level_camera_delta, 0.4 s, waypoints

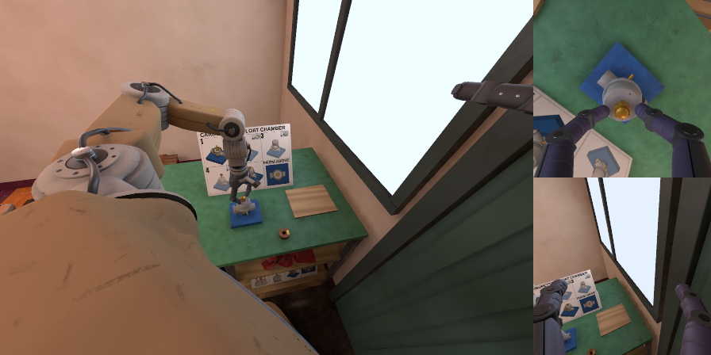R 272 75 168, 15 27 95, 97 16 -20, 126, tips 0 -74 146, 0 74 147. L -94 547 440, 0 100 0, -56 0 -83, 29, tips 0 23 146, 0 -23 147. Base. Head 49 45. Camera 669, 0 70 71, 100 0 0

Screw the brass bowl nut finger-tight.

R500500500500500500500 L500500500500501500485t500491500i500508500 B500500500 E500500
